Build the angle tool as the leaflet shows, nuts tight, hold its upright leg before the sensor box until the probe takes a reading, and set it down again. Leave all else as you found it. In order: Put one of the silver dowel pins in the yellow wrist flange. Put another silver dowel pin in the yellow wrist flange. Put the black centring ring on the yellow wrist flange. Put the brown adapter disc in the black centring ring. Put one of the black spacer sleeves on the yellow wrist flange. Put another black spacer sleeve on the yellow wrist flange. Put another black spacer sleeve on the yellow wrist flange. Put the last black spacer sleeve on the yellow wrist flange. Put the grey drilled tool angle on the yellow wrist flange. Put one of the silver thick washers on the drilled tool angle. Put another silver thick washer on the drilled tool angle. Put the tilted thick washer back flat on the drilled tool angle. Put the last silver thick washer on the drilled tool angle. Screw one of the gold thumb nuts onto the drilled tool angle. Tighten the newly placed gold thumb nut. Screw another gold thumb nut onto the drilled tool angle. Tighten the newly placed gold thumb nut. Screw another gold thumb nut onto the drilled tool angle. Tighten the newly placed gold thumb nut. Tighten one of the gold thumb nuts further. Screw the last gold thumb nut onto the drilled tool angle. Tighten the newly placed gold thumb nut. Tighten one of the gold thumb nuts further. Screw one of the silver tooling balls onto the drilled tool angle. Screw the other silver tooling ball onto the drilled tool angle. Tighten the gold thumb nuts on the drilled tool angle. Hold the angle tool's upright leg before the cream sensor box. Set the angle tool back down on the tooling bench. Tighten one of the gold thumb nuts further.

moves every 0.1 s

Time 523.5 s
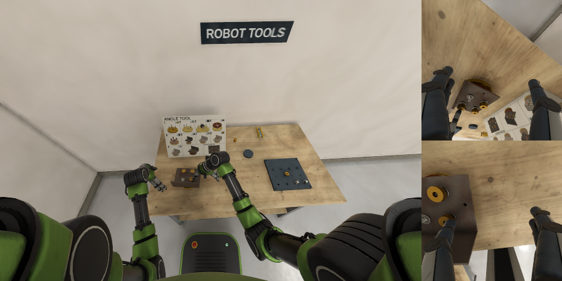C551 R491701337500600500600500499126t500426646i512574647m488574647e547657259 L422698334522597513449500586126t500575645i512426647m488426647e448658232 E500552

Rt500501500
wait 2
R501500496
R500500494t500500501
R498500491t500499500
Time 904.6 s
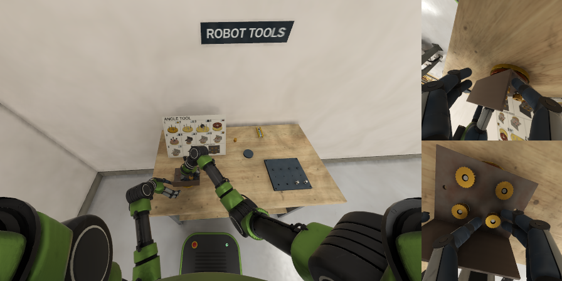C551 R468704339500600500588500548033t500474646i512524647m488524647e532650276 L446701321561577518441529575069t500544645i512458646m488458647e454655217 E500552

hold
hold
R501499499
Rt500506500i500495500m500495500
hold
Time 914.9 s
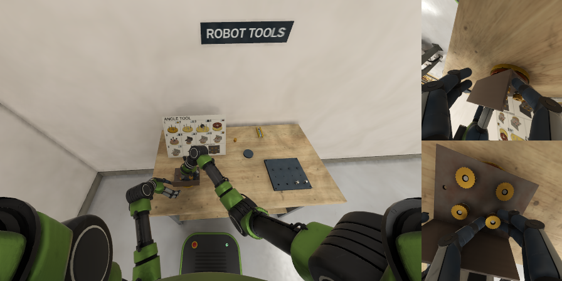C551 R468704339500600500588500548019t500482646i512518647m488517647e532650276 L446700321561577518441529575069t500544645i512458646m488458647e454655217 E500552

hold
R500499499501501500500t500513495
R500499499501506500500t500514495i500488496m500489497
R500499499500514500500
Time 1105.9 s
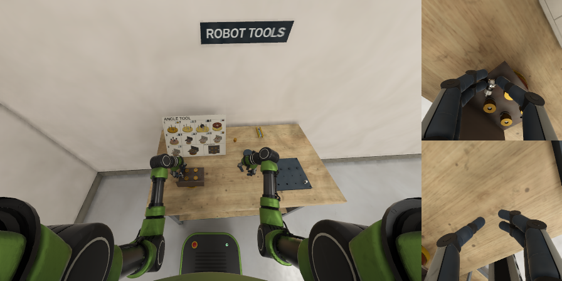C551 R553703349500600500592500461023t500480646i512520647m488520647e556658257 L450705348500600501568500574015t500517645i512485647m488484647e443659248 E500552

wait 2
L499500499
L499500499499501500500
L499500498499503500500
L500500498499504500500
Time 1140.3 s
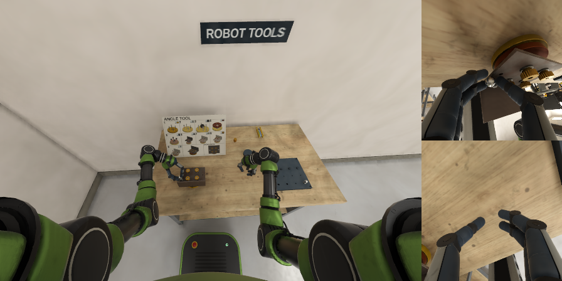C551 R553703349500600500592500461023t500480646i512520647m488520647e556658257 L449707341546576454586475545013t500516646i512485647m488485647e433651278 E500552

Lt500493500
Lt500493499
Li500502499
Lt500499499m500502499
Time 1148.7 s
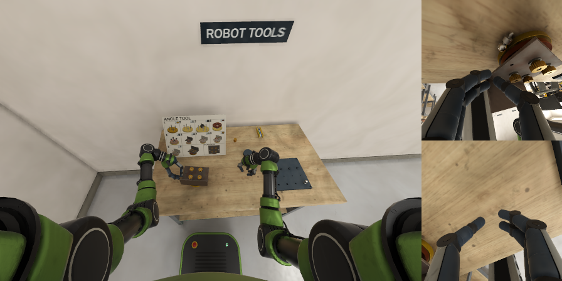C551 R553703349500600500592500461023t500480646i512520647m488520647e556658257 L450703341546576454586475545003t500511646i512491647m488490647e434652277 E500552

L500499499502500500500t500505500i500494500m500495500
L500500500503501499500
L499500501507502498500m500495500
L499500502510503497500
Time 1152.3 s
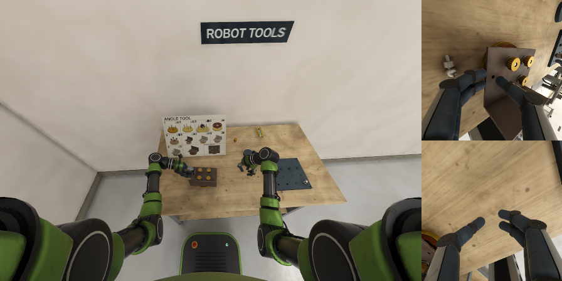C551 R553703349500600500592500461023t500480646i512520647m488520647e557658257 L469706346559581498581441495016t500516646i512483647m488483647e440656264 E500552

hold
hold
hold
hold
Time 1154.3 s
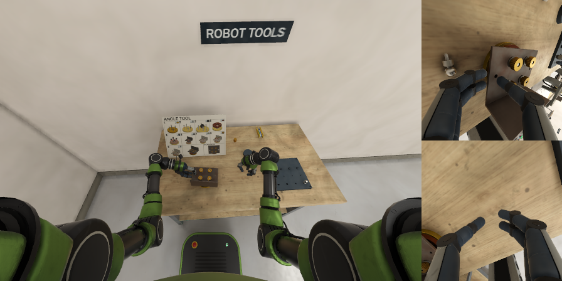C551 R553703349500600500592500461023t500480646i512520647m488520647e556658257 L469706346557582499582443498017t500517646i512483647m488484647e439656263 E500552

L489495498498490510500
L487495499497489512500
L486497499497488513500
L486498500497487513500
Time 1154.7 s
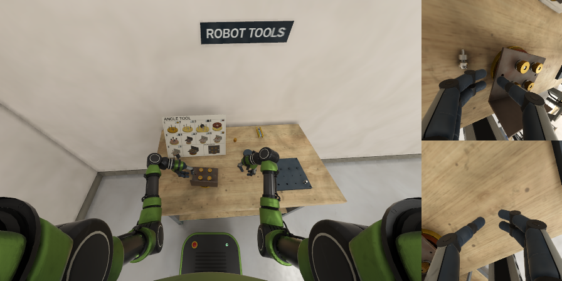C551 R553703349500600500592500461023t500480646i512520647m488520647e556658257 L465705346546589502588454510017t500518646i512483647m488483647e440657259 E500552

L487500501497487514500
L487501502496487514500
L488501503497487514500
L488502502497487514500
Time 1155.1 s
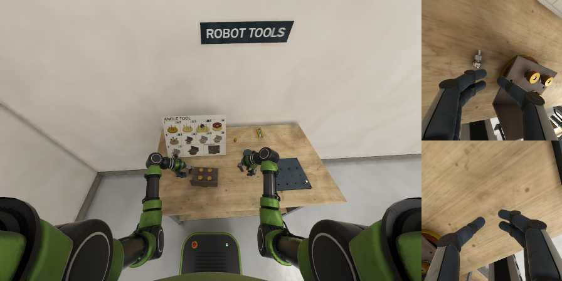C551 R553703349500600500592500461023t500480646i512520647m488520647e556658257 L460706347531595504592469524017t500518646i512483647m488483647e441658255 E500552

L489504501497487514500
L490505501497488514500
L491507502497488513500
L493509503497488513500
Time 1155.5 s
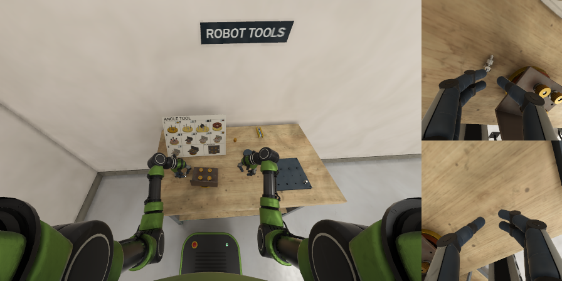C551 R553703349500600500592500461023t500480646i512520647m488520647e556658257 L456708347516599503591484538017t500518646i512483647m488483647e442658253 E500552

L495511503497487514500
L498512502497487514500
L500511500497490511500
L502510499498493508500
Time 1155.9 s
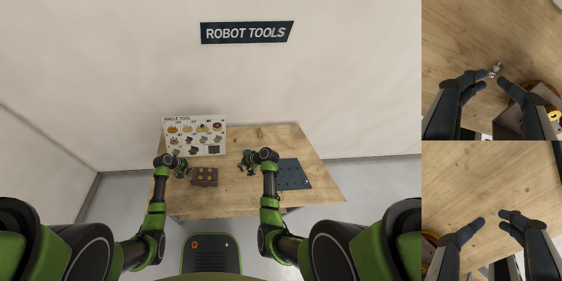C551 R553703349500600500592500461023t500480646i512520647m488520647e556658257 L455712348502600501587498550017t500518646i512483647m488483647e443658252 E500552

L502507498
L502505499500498502500
L501503499
hold
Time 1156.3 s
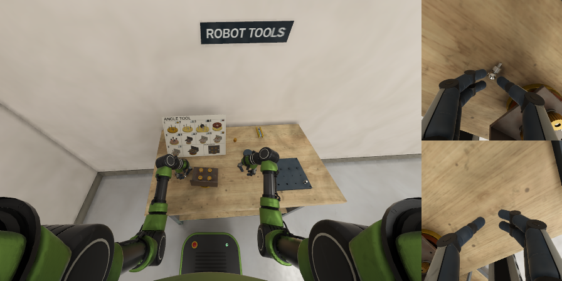C551 R553703349500600500592500461023t500480646i512520647m488520647e556658257 L456713348500600500586500552017t500518646i512483647m488483647e443658252 E500552

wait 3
L501500499
L501501499
L502504500
L502506500
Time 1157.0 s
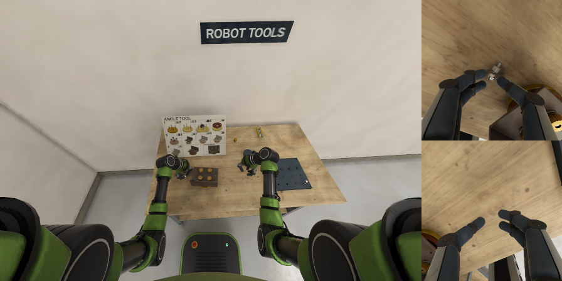C551 R553703349500600500592500461023t500480646i512520647m488520647e556658257 L456714348500600500586500552017t500518646i512483647m488483647e443658252 E500552

L502507501
L502507500
L501506500
L500505499
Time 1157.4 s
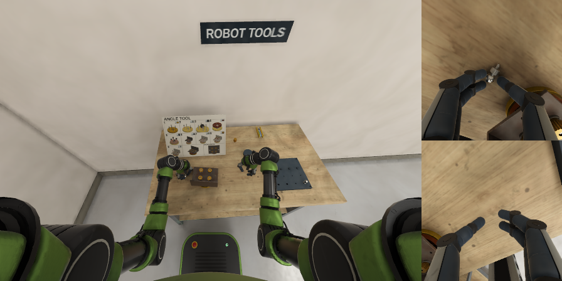C551 R553703349500600500592500461023t500480646i512520647m488520647e556658257 L457716348500600500586500552017t500518646i512483647m488483647e443658252 E500552

hold
L500501499
hold
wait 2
Lt500495500i500505500m500505500
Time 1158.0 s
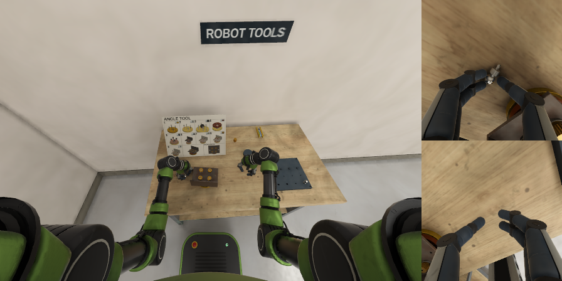C551 R553703349500600500592500461023t500480646i512520647m488520647e556658257 L457717348500600500586500552017t500518646i512483647m488483647e443658252 E500552

hold
Lt500498499i500501499m500501499
Lt500496498i500503499m500503499
hold
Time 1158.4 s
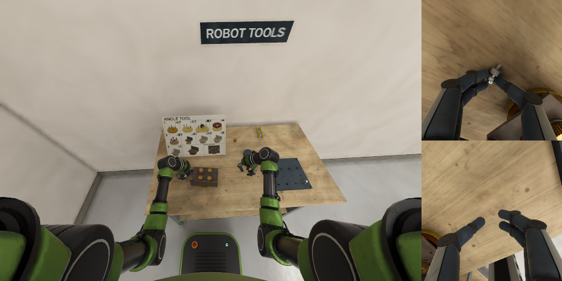C551 R553703349500600500592500461023t500480646i512520647m488520647e556658257 L457717348500600500586500552011t500514645i512486646m488486646e443658252 E500552

hold
Lm500503499
Lt500496499
hold
Li500503499m500503499
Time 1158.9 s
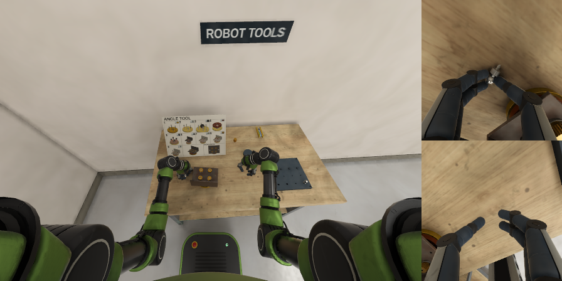C551 R553703349500600500592500461023t500480646i512520647m488520647e556658257 L457717348500600500586500552009t500513645i512486647m488487647e443658252 E500552

hold
Lm500504499
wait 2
L499500499500502500500
L499500499500504500500
L498500499500508500500
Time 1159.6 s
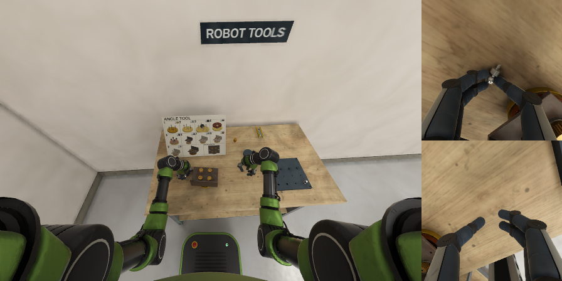C551 R553703349500600500592500461023t500480646i512520647m488520647e556658257 L457717348500600500587500550009t500513645i512486647m488487647e443658253 E500552

L498500500500512500500
L498500500500516500500
L498500500500519500500
L497500501500521500500
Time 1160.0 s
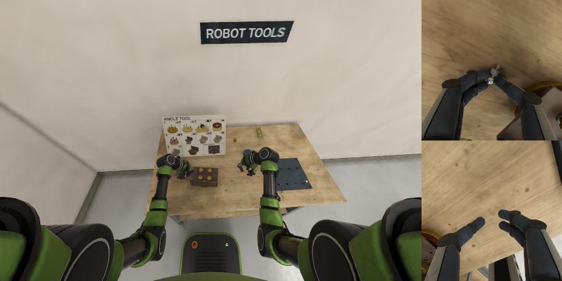C551 R553703349500600500592500461023t500480646i512520647m488520647e556658257 L456718349500600500594500534009t500513645i512486647m488487647e443658255 E500552

L497500501500522500500
L497500502500523500500
L497500502500523500500
L498500502500523500500
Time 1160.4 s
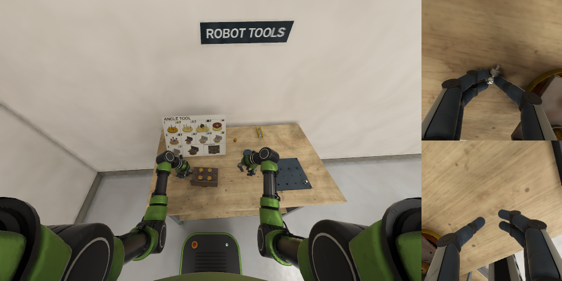C551 R553703349500600500592500461023t500480646i512520647m488520647e556658257 L455718349500600501600500510009t500513645i512486646m488487647e443657260 E500552

L499500502500522500500
L500500501500522500500
L501500502500522500500
L501500502500522500500
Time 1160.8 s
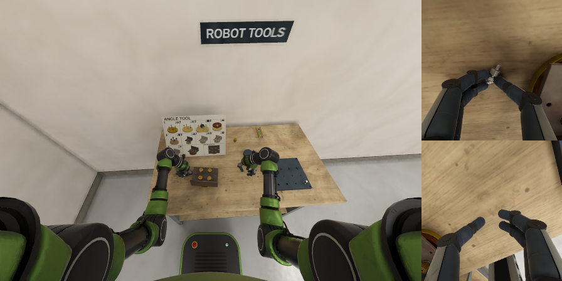C551 R553703349500600500592500461023t500480646i512520647m488520647e556658257 L455718350500600501599500489009t500513645i512486646m488487647e442656265 E500552

L501501502499522500500
L501501502499521500500
L501500501499518500500
L501500501500514500500
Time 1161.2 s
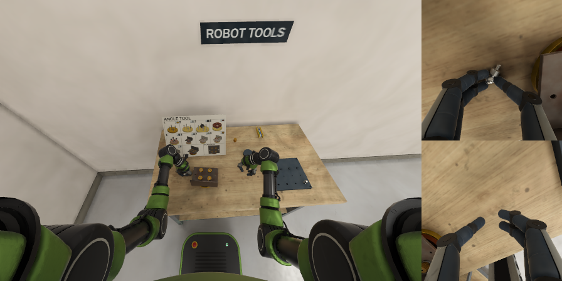C551 R553703349500600500592500461023t500480646i512520647m488520647e556658257 L456718351500600500593500464009t500513645i512487646m488487647e442655270 E500552

L501499500500510500500
hold
hold
hold
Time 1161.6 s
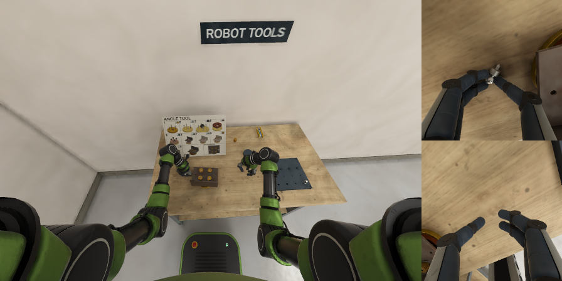C551 R553703349500600500592500461023t500480646i512520647m488520647e556658257 L456718351500600500591500458009t500513645i512487646m488487647e443654271 E500552

hold
hold
L500500499
L500501499
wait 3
Li500504499m500504498
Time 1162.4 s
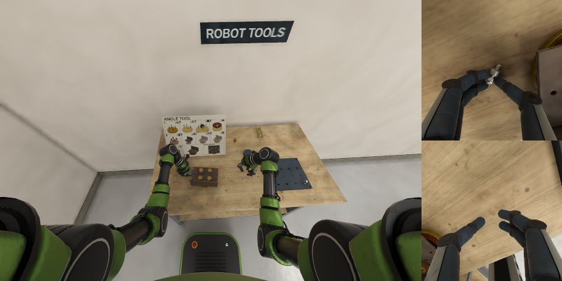C551 R553703349500600500592500461023t500480646i512520647m488520647e556658257 L456718351500600500591500458009t500513645i512487646m488487647e443654272 E500552

hold
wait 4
L500498499
L500496499
hold
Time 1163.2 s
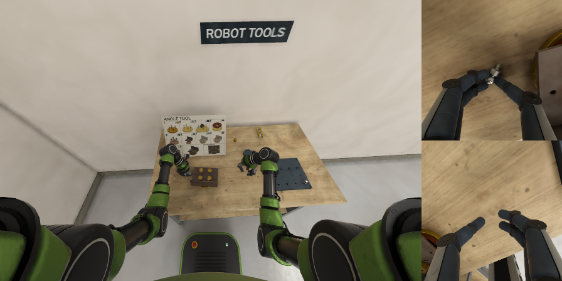C551 R553703349500600500592500461023t500480646i512520647m488520647e556658257 L456717351500600500591500458009t500513645i512487646m488487646e443654272 E500552

hold
hold
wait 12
L501497499
L501493499
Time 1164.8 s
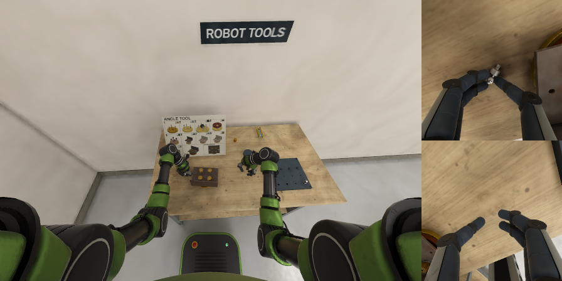C551 R553703349500600500592500461023t500480646i512520647m488520647e556658257 L456717351500600500591500458009t500513645i512487647m488487646e443654271 E500552

L502487499
L502482499
L502479499
L503477499
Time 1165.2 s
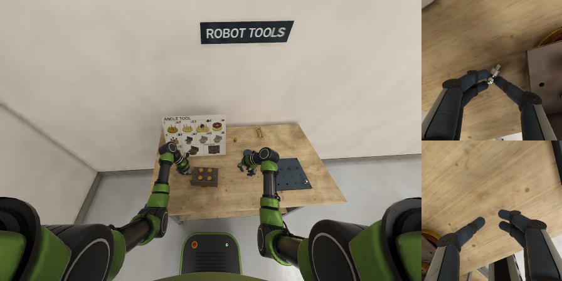C551 R553703349500600500592500461023t500480646i512520647m488520647e556658257 L456712351500600500591500458009t500513645i512487647m488487646e443654271 E500552

L507475499500501500500
L512475498
L517478499500502500500
L521484499
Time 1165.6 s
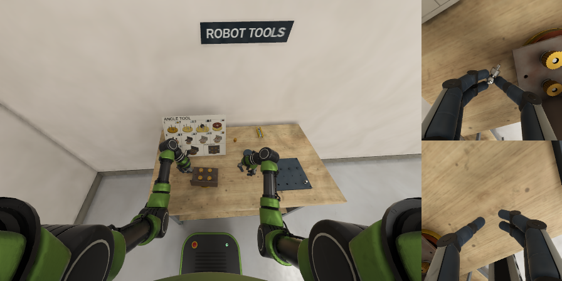C551 R553703349500600500592500461023t500480646i512520647m488520647e556658257 L460705351500600500590500457009t500513645i512487647m488487646e444654271 E500552

L524490499500502500500
L526494498500503499500
L525498497500503499500
L521501497500503499500
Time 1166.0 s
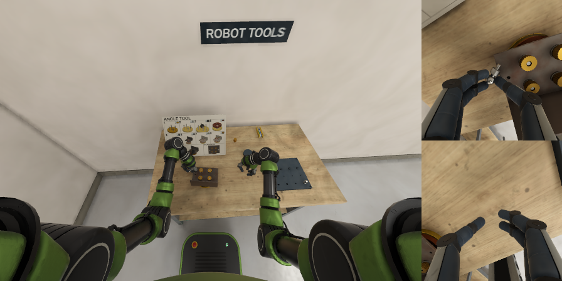C551 R553703349500600500592500461023t500480646i512520647m488520647e556658257 L467702351500600500589500455009t500513645i512487647m488487646e446654272 E500552

L515504498500503500500
L509505499
hold
L502502499
